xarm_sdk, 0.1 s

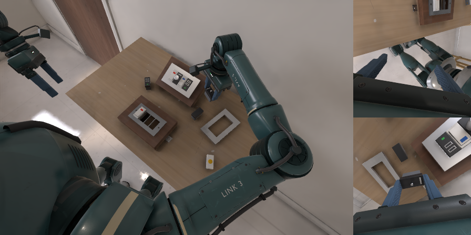R 534 -251 123, 0 0 -100, 67 75 0, 49. L 290 230 189, -15 -48 -87, -57 -68 47, 110. Base. Camera 139 -267 647, 41 16 -90, 40 -92 2
right.set_servo_cartesian([534.5, -251.5, 123.3, -179.9, 0.2, 138.3])
right.set_gripper_position(377)
left.set_servo_cartesian([289.9, 229.6, 188.8, 151.7, -10.0, -34.9])
left.set_gripper_position(850)
base.move(0.0, 0.0, 0.0)

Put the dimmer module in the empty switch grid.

right.set_servo_cartesian([509.7, -222.7, 123.2, -179.8, -0.3, 128.8])
right.set_gripper_position(300)
left.set_servo_cartesian([289.9, 229.3, 188.9, 151.7, -10.0, -34.9])
base.move(-0.1, 0.0, 0.0)
